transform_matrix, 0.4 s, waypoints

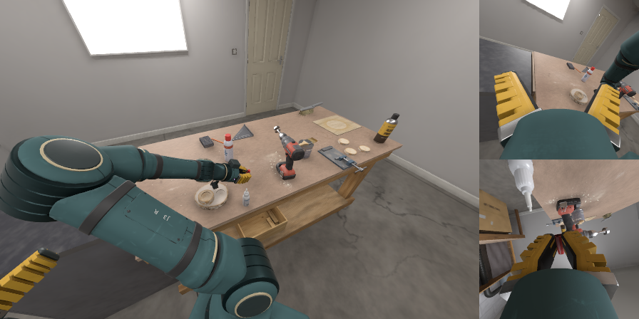R 176 -527 1073, -55 -65 -53, 73 -68 6, 8. L 436 -39 1239, 47 -88 -7, -85 -47 25, 87. Camera 40 -79 1555, 26 -72 -65, -94 -34 0
right matrix: 0.397 0.731 -0.554 0.176 0.350 -0.679 -0.645 -0.527 -0.848 0.062 -0.526 1.073; gripper: 0.008
left matrix: 0.252 -0.846 0.471 0.436 0.057 -0.472 -0.879 -0.039 0.966 0.248 -0.071 1.239; gripper: 0.087

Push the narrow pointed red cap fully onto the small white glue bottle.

right matrix: 0.270 0.732 -0.626 0.166 0.292 -0.682 -0.671 -0.494 -0.917 -0.001 -0.398 1.046; gripper: 0.007
left matrix: 0.251 -0.846 0.470 0.436 0.057 -0.472 -0.880 -0.039 0.966 0.248 -0.070 1.240
